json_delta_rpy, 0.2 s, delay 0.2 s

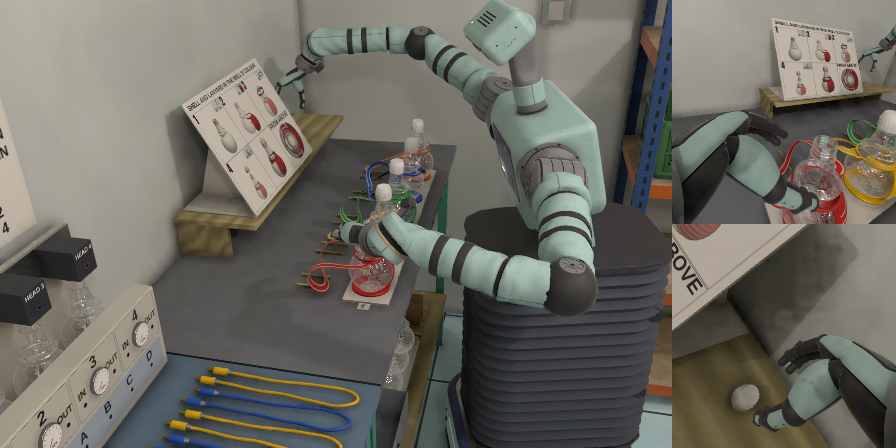R 662 -495 1000, 1 2 -100, 100 0 1, 56, tips 13 5 105, 20 73 105, 5 73 105. L 469 239 950, -21 -74 -64, -94 34 -9, 71, tips 13 2 104, 20 -81 105, 5 -81 105. Base. Camera 486 1394 1596, 3 -88 -47, -100 -1 -5

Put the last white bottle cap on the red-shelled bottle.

{"right": {"position": {"x": -0.3, "y": -0.3, "z": -5.7}, "rotation": {"roll": -0.2, "pitch": 0.1, "yaw": 0.0}}}
